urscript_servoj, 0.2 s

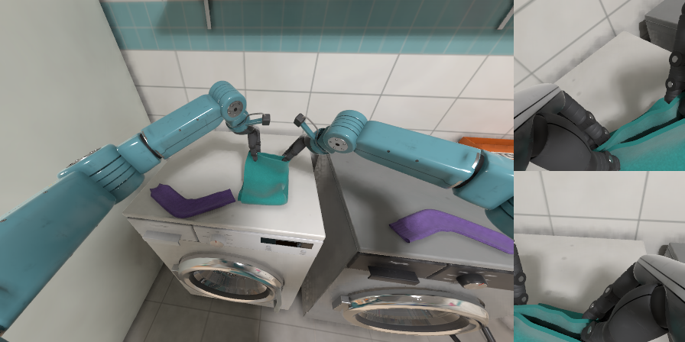R joints 99 26 -86 87 61 -54 96, 656 -13 102, 5 62 -79, 97 -22 -12, 0, tips 13 36 126, 21 50 125, 4 50 127. L joints 91 21 -63 75 57 -81 49, 660 86 98, -12 -17 -98, -99 4 11, 3, tips 15 -34 126, 22 -51 126, 3 -52 125. Torso joints 215. Base. Head 9 40. Camera 192 13 428, 76 11 -65, 15 -99 0
servoj([1.7303, 0.4584, -1.5061, 1.5098, 1.0594, -0.9371, 1.6811]) # right
rq_move(255) # right
set_thumb([0.013, 0.036, 0.126]) # right
set_index([0.021, 0.050, 0.125]) # right
set_middle([0.004, 0.050, 0.127]) # right
servoj([1.5835, 0.3579, -1.1053, 1.3054, 0.9896, -1.4081, 0.8622]) # left
rq_move(248) # left
set_thumb([0.015, -0.034, 0.126]) # left
set_index([0.022, -0.051, 0.126]) # left
set_middle([0.003, -0.052, 0.125]) # left
set_torso([0.215])
set_base([0.000, 0.000, 0.0000])
set_head([0.1491, 0.7013])

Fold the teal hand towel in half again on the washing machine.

servoj([1.7200, 0.4343, -1.5068, 1.4481, 1.0969, -0.9290, 1.6347]) # right
set_thumb([0.016, 0.054, 0.120]) # right
set_index([0.021, 0.040, 0.122]) # right
set_middle([0.004, 0.043, 0.123]) # right
servoj([1.5942, 0.3306, -1.1206, 1.2224, 1.0131, -1.3913, 0.8217]) # left
rq_move(255) # left
set_thumb([0.017, -0.058, 0.117]) # left
set_index([0.020, -0.039, 0.120]) # left
set_middle([0.004, -0.044, 0.122]) # left
set_head([0.1478, 0.7013])
